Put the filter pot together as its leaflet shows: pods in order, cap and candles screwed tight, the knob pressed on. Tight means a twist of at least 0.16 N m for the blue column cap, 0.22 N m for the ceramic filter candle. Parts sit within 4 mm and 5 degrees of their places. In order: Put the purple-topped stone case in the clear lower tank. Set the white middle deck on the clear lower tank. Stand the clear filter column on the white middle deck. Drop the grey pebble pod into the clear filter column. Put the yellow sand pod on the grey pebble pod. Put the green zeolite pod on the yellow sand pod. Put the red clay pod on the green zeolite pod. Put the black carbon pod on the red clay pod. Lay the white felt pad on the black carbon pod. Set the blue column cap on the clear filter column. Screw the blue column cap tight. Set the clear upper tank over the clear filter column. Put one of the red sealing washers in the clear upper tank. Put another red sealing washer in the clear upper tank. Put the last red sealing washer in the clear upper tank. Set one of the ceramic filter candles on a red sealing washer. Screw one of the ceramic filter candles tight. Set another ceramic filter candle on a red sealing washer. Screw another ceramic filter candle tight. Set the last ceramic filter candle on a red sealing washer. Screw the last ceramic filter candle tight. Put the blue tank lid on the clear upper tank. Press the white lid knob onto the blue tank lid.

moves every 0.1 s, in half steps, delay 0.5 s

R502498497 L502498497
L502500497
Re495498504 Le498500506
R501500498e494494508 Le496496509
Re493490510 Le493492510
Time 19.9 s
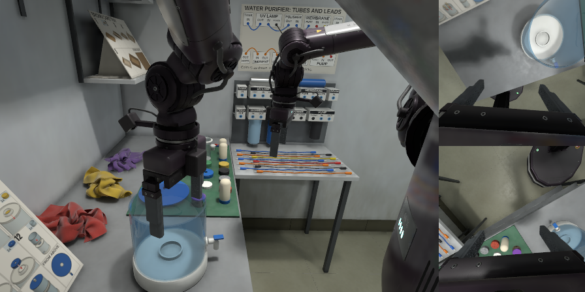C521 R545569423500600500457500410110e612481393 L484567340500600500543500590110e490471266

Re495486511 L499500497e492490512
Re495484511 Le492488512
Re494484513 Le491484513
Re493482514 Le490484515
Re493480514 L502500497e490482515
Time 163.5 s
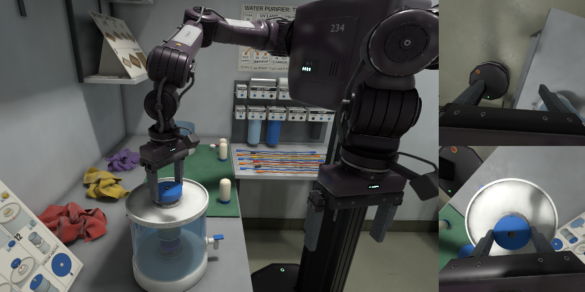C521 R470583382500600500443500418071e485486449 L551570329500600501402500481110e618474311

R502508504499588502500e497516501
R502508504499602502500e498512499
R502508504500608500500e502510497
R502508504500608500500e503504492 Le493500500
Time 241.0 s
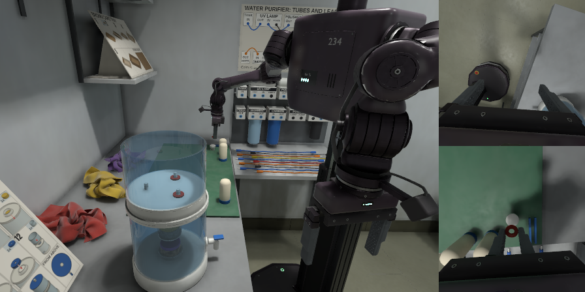C521 R496616580495600501499499600025e563520552 L551578329500600501402500481110e617482311

R486474396499496502500e478488504
R487472399499494502500e467478506
R488470400e452474506
R487466399498496499500e439472504
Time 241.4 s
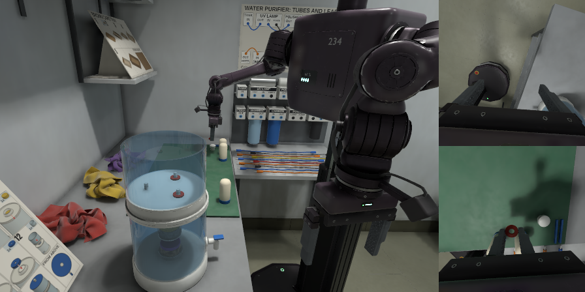C521 R492611557495600500496500600025e563512554 L551578329500600501402500481110e617482311

R485464401500496500500e433470503
R487466402500496500500e425472497
R490464401498496499500e426494491
R489460403498496499500e424506484
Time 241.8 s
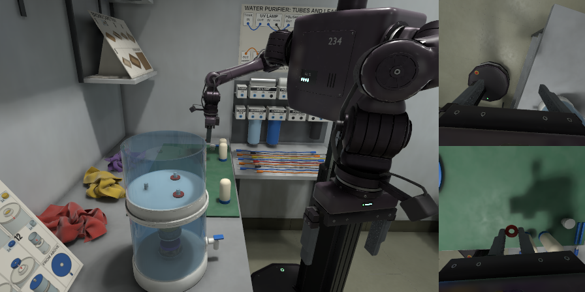C521 R488605534495600500493500600025e556508556 L551578329500600501402500481110e617482311

R488456404500496500500
R489456406500496500500
R490456404500496500500
R489454406500496500500
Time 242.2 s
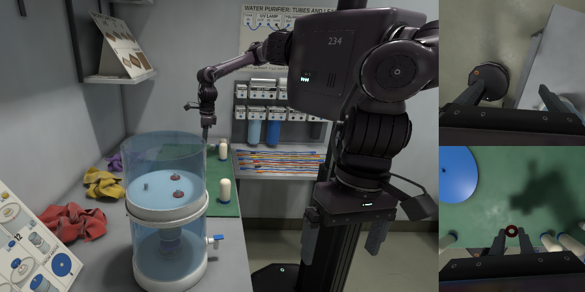C521 R485598512495600500490500600025e540503555 L551578329500600501402500481110e617482311

R489452406500496500500
R489450406500496500500
R491448407498496499500
R493448408498496499500e427454426
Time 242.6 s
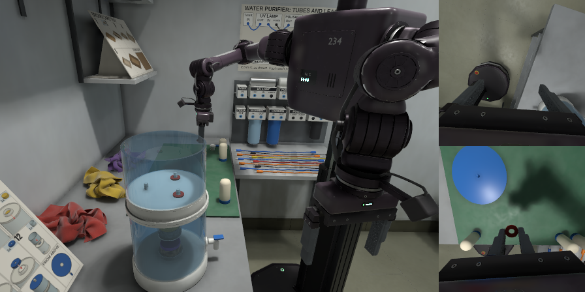C521 R482589491495600500488500599025e521501549 L551578329500600501402500481110e618482311

R493448408500496500500e433438418
R491446410500496500500e446424412
R494446409500496500500e458420409
R493446411e471422410
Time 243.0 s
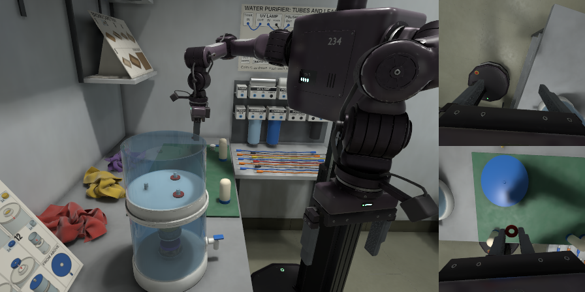C521 R479578470495600500484500599025e502495536 L551578329500600501402500481110e618482311

R493448411497496501500e485424405
R491448410e491438407
R493448408500496500500e493454408
R494452406500496500500e500454403
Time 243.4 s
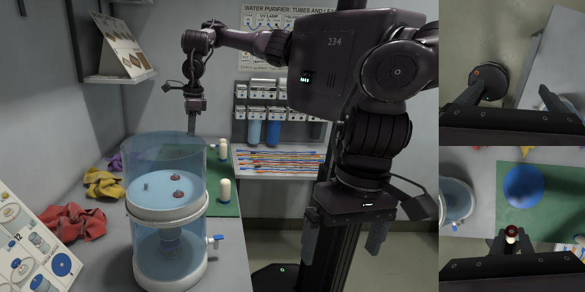C521 R476567449495600499481500598025e489479518 L551578329500600501402500481110e618482311

R495454405e508458404
R493458403499498502500e509472405
R493462403e512482404
R493468403498498499500
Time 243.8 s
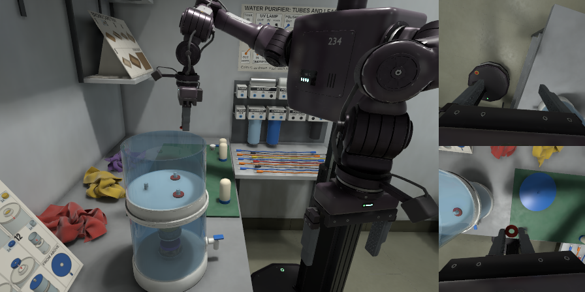C521 R474555428495600499479500598025e487465498 L551578329500600501402500481110e618482311

R495478405498498499500e525490399
R496496417e530492407
R496508435
R498522460
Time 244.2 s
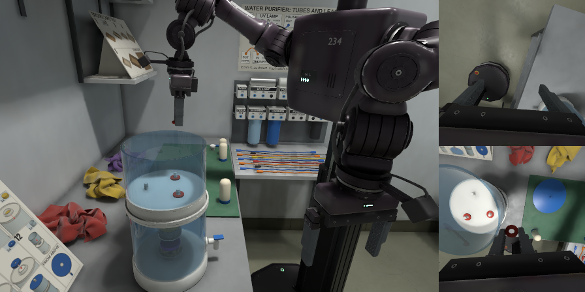C521 R472546406495600499477499597025e489458476 L551578329500600501402500481110e618482311

R497528483
R498518499
R499504504
hold
